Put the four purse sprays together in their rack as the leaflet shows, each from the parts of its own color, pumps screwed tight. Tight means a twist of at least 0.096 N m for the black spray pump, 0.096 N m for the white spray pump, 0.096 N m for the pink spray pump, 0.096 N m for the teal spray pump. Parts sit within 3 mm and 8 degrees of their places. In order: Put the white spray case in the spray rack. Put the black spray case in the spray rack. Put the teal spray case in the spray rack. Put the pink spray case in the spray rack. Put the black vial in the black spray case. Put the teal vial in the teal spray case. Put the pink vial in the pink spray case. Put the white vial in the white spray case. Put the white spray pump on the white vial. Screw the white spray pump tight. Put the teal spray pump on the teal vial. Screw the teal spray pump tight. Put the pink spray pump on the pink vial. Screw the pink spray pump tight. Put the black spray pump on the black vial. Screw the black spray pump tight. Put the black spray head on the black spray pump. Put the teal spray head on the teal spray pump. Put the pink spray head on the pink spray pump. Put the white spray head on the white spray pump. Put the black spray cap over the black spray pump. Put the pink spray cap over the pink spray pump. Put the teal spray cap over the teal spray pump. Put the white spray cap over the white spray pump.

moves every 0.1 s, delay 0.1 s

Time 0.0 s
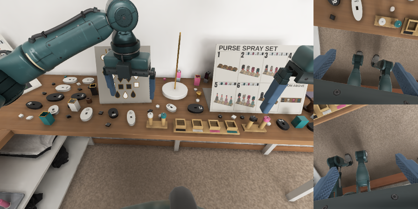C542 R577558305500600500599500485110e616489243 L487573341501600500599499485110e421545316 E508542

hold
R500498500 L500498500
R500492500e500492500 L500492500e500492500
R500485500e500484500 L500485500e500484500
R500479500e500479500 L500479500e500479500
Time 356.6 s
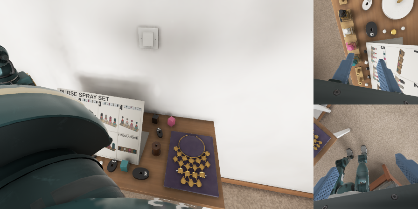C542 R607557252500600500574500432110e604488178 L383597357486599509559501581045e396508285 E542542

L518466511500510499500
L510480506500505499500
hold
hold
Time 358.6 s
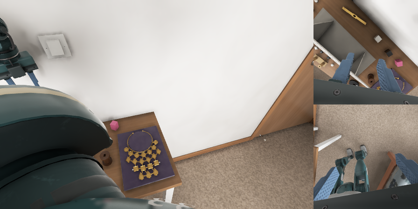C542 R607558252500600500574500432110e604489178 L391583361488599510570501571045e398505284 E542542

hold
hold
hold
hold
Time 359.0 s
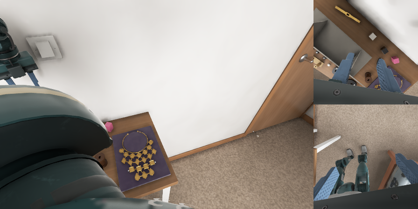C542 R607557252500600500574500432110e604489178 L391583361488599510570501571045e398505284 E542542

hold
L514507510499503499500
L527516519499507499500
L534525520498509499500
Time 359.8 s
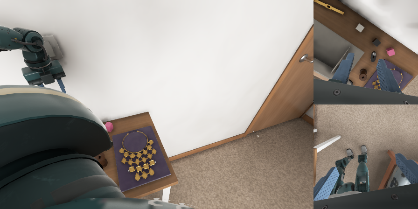C542 R607557252500600500574500432110e604488178 L408596370493599508580501560045e399512298 E542542

L529542509500510499500
L524544508500510500500
L520545507500510500500
L514547507501510500500
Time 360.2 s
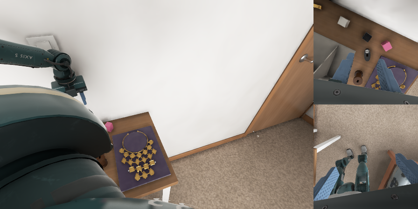C542 R607557252500600500574500432110e604488178 L421615374495600508588501547045e401521310 E542542

L508549506501511500500
L499549504501511500500
L492549503501511500500
L488543503502510500500
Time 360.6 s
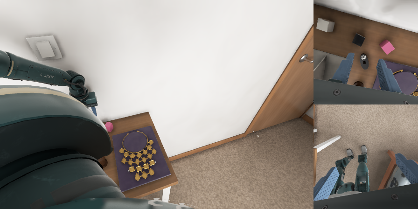C542 R607557252500600500574500432110e604489178 L424639377496599510595501531045e406535321 E542542

L486536502502508500500
L490520501501505500500
hold
hold
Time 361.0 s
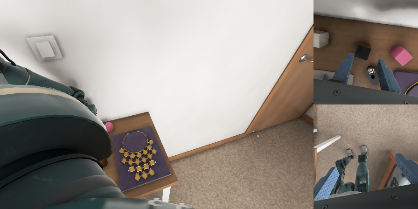C542 R607557252500600500574500432110e604488178 L420651378497599512598500521045e408540324 E542542

hold
hold
hold
L497511503500505500500
L494523506500510500500
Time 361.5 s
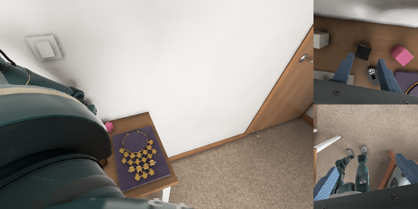C542 R607557252500600500574500432110e604488178 L420651378497599512598500520045e408541325 E542542

L495529504500508500500
L498527501
L499519500
L500510500
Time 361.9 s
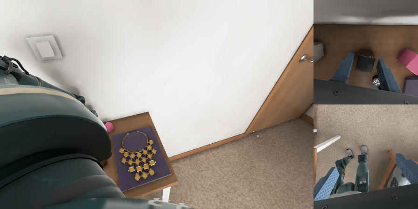C542 R607557252500600500574500432110e604488178 L418662379499599512599500511045e411548327 E542542

hold
hold
L500500500
L500500500500500500460
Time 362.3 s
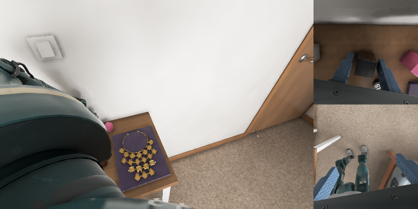C542 R607557252500600500574500432110e604488178 L418665379498599512599500511045e412550328 E542542

L500500500500500500460
L500500500500500500460
hold
hold
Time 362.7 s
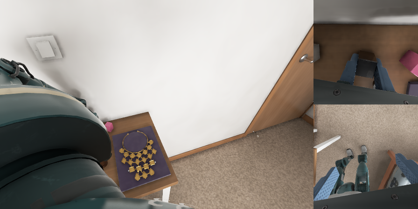C542 R607557252500600500574500432110e604488178 L418665379498599512599500511030e412550328 E542542

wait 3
L500484500
L500467500
L501455501500498500500
L505450500499497500500
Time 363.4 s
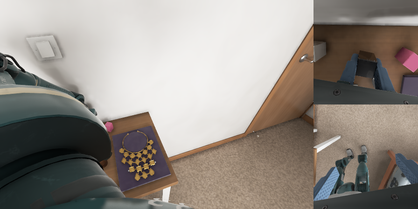C542 R607557252500600500574500432110e604488178 L418655379498599512599500511030e410545326 E542542

L514451498499495499500
L524455495499492499500e490479485
L529459490498490500500
L531461485498490500500
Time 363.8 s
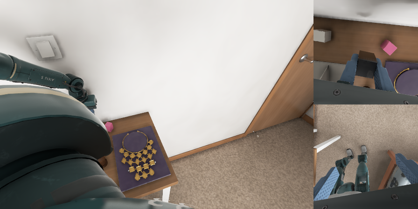C542 R607557252500600500574500432110e604488178 L425634378498599511598500521030e405532320 E542542

L528461481499490499500
L525459479500489499500
L520456481500489500500
L517453486500489500500
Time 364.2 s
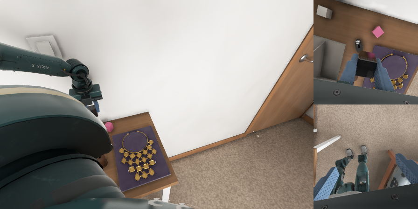C542 R607557252500600500574500432110e604488178 L437616369496599510593500536030e402523313 E542542

L514451491500489500500
L512451494500488500500
L510454498501489500500e497494490
L507460501501491500500
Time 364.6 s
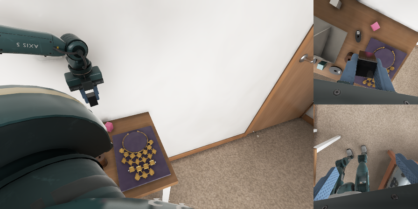C542 R607557252500600500574500432110e604488178 L442595365494599510586500552030e400516306 E542542

L504477501500495500500
hold
hold
hold
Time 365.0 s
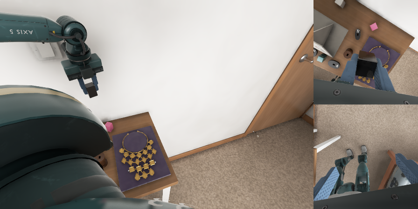C542 R607557252500600500574500432110e604488178 L444586365493599510582500557030e400515304 E542542

B500500501
B497502506
B493507516
B488512528
B482516539
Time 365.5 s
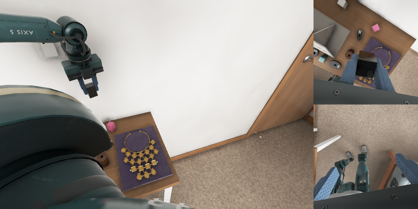C542 R607558252499600500574500432110e603489178 L444586365493599510582500557030e399516304 E542542

B477519549
B473522558
B471525565
B468527571
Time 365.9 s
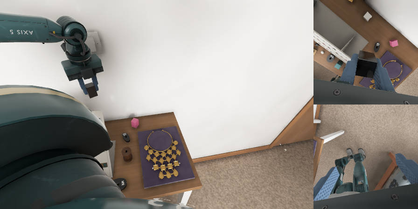C542 R607558252500600500574500432110e604488178 L444587365493599510582500557030e399515304 E542542

B466529575
B464529577
B464529577
B465528576
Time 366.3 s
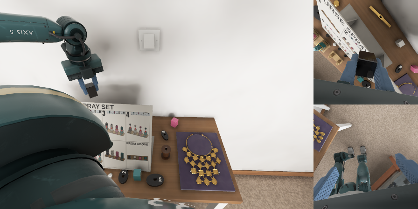C542 R607557252500600500574500432110e604488178 L444587365493599510582500557030e400515304 E542542

B467528573
B470526567
L501499500500500501500 B473523560
B476520552
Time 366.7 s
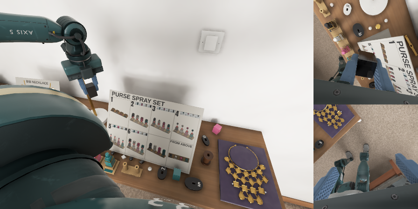C542 R607557252500600500574500432110e604488178 L444587365494599510582500557030e400515304 E542542

B481517543
B485513533
B491508521
B496504510
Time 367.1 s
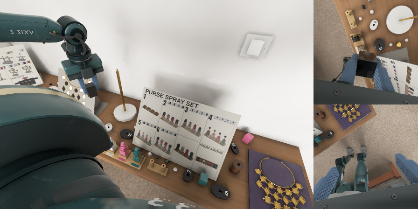C542 R607557252500600500574500432110e605488178 L444587365493599510582500557030e400515304 E542542

hold
L501500500
hold
hold
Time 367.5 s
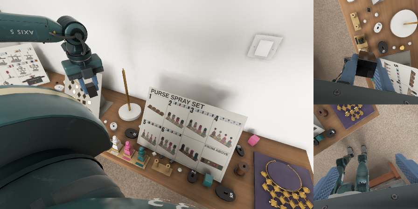C542 R607558252500600500574500432110e604488178 L444587365493599510582500557030e400515304 E542542

L499515499500495500500
L498531498500490500500
L498541497500487500500
L497544496500485500500
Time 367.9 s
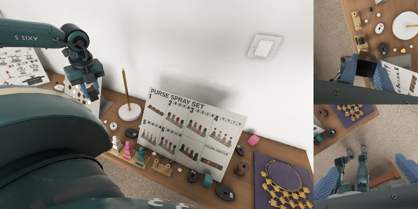C542 R607557252500600500574500432110e604489178 L443593365492599509578500563030e400516306 E542542

L497544496501485500500
L497544496501486500500
L498544496500486500500
L498544496500485500500
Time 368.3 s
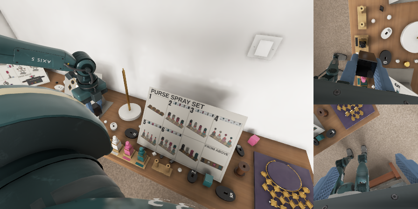C542 R607557252500600500574500432110e604488178 L442613363490599508562500578030e402521313 E542542

L498539497500487500500
L498532497501489500500
L499519498
L500506499500498500500
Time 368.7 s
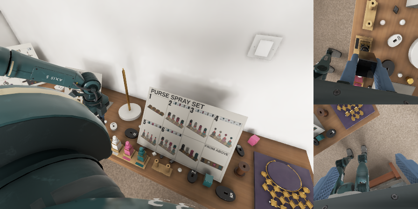C542 R607557252500600500574500432110e604489178 L441630362489599505545500589030e405528319 E542542

hold
L500499500
hold
hold
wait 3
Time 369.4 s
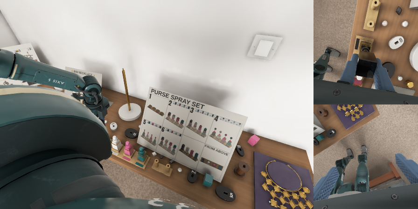C542 R607557252500600500574500432110e604488178 L441632362489599505543500590030e405529320 E542542

L500508501500502500500
L499515502500503500500
L499516501
L500512500500501499500
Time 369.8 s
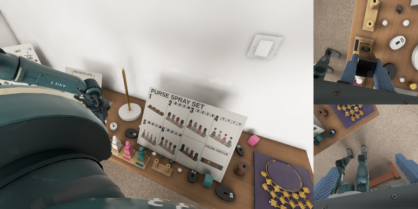C542 R607557252500600500574500432110e604488178 L441636362489599505546500589030e406531321 E542542

L500513499
L500515500
L500517500
L500517500
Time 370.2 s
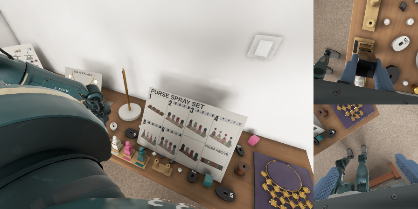C542 R607557252500600500574500432110e604488178 L441642362490599505546500589030e407535323 E542542

L500512500
L500507500
L500505500
L500506500
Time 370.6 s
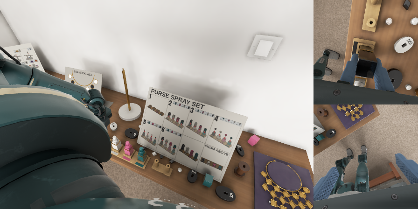C542 R607557252500600500574500432110e604488178 L441647363490599505546500589030e408538324 E542542

L500509500
L500513500
L500508500
hold
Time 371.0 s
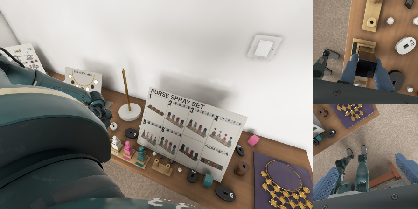C542 R607558252500600500574500432110e604489179 L441649363489599506546500589030e409540325 E542542

L500506500500500500500
hold
L500505500
L500499500
L500494500
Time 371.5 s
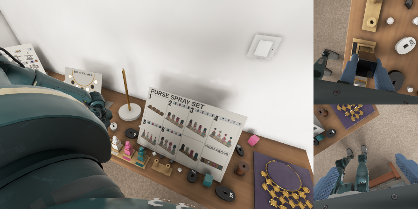C542 R607558252500600500574500432110e604489179 L441649363489599506546500589030e408540325 E542542

L500493500
hold
hold
hold
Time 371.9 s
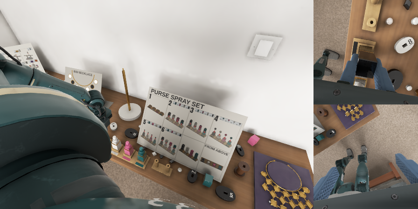C542 R607557252500600500574500432110e604489178 L441647362489599506546500589030e408539325 E542542

L500503500
L500505500
L500504500
L500502500500500500516
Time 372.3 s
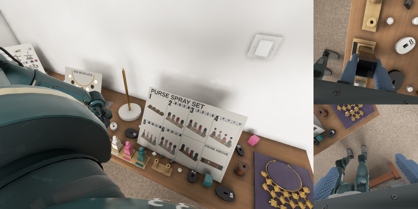C542 R607557252500600500574500432110e604488178 L441649362489599506546500589030e408539325 E542542

L500500500
hold
hold
hold
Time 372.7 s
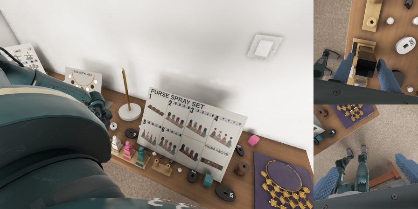C542 R607557252500600500574500432110e604488178 L441649362489599506546500589046e408540325 E542542

hold
L500487500
L500472500
L500461500
L501456500e490477484
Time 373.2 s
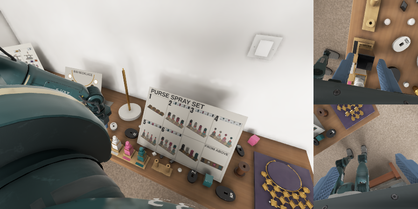C542 R607557252500600500574500432110e604488178 L441638362489599506546500589046e406533322 E542542

L501454500e491478483
L500454500
L500455500
L500454501
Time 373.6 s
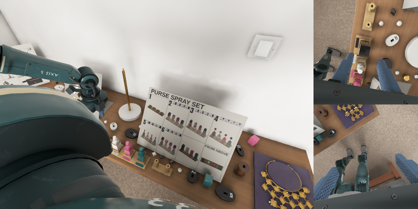C542 R607558252500600500574500432110e604489178 L441621362489599506546500589046e403525316 E542542

L500454501
L500455500
L500459500
L500466501
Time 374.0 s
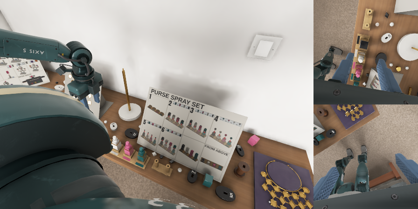C542 R607558252500600500574500432110e604489178 L441600362489599506547500589046e401517308 E542542

L500480501e498499494
hold
hold
hold
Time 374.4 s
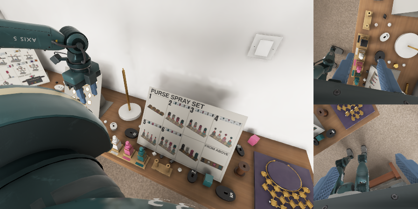C542 R607557252500600500574500432110e604488178 L441593362489599506546500589046e400515305 E542542

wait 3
L501501500
hold
L500500500
hold
hold
B501499497
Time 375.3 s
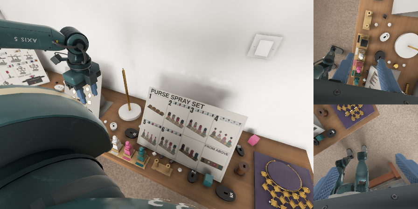C542 R607557252500600500574500432110e604488178 L441593362489599506546500589046e400515305 E542542

B505495489
B509490478
B514486467
B518481456
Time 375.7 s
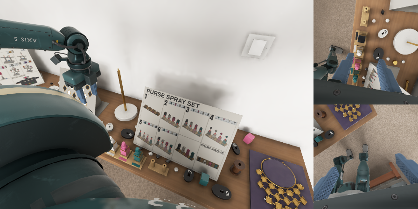C542 R607557252500600500574500432110e605488178 L441593362490599506546500589046e401515305 E542542

B522477446
B524473439
B527470432
B529467427
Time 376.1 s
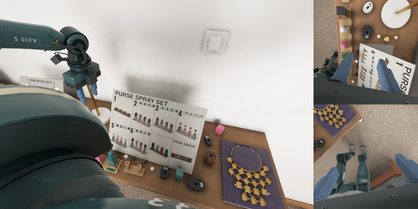C542 R607557252500600500574500432110e604488178 L441593362490599506546500589046e401515305 E542542

B530467425
B530466422
B529466423
B529466425
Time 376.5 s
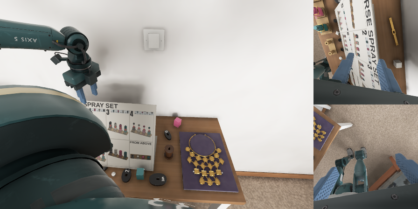C542 R607557252500600500574500432110e604488178 L441593362489599506546500589046e400515305 E542542

B528469430
B525472435
B522475443
B520479451
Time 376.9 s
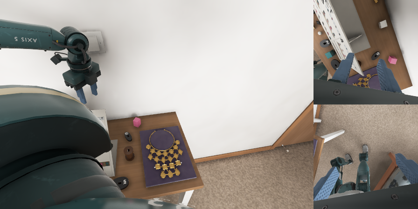C542 R607557252500600500574500432110e605489176 L441593362489599505546500589046e403515307 E542542

B516483461
B512488470
B507493482
hold
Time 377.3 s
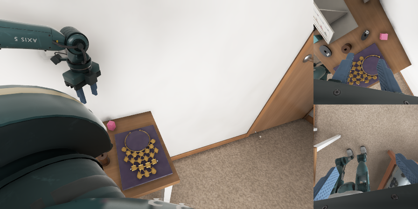C542 R607557252499600500574500432110e604489178 L441593362489599506546500589046e400515305 E542542

hold
hold
hold
hold
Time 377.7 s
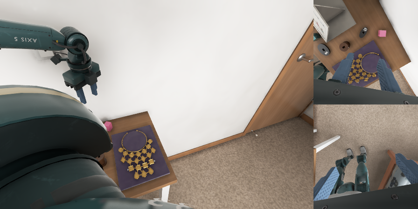C542 R607557252500600500574500432110e604488178 L441593362489599506546500589046e401515305 E542542

hold
hold
L500517506501498503500
L500534512502497506500
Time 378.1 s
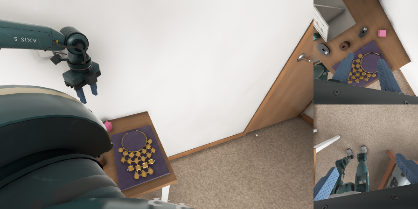C542 R607557252500600500574500432110e604488178 L441594363489599506546500589046e401516307 E542542

L501543515503497508500
L500545517504496509500
L500546517504495509500
L500547517504496509500
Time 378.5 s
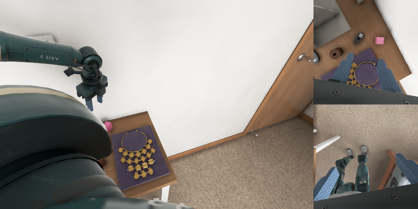C542 R607557252500600500574500432110e604488178 L441610369478597509541501591046e404524317 E542542

L501547517504496509500
L501547517504496509500
L500546517504496509500
L500545516504496509500
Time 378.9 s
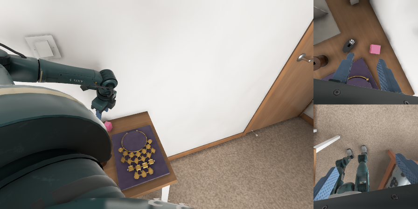C542 R607557252500600500574500432110e604488178 L442631376465593512535501594046e411543327 E542542

L501542515504496508500
L501534513504497507500
L500520508
L500506502501500502500
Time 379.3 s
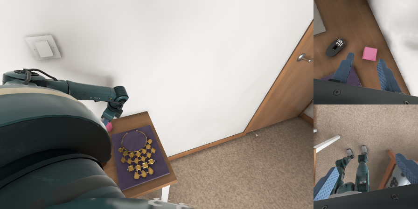C542 R607557252500600500574500432110e604488178 L442650383453587514529500596046e421563332 E542542

hold
hold
hold
L500500501
L497502502
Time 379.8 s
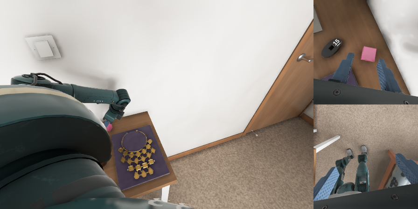C542 R607557252500600500574500432110e604488178 L442650383452586514529500596046e421564332 E542542

L493507506
L489510508500499499500
L488511508
L491512506
